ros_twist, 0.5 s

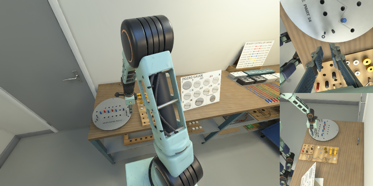R 450 100 84, 1 0 -100, 100 -1 1, 22. Base. Camera 1 119 694, 71 -15 -69, -20 -98 0

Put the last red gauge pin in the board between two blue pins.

twist: {linear: {x: -0.098, y: -0.197, z: 0.000}, angular: {x: 0.00, y: 0.00, z: 0.00}}
gripper: {position: 0.022}
cmd_vel: {linear: {x: 0.000, y: 0.000}, angular: {z: 0.000}}
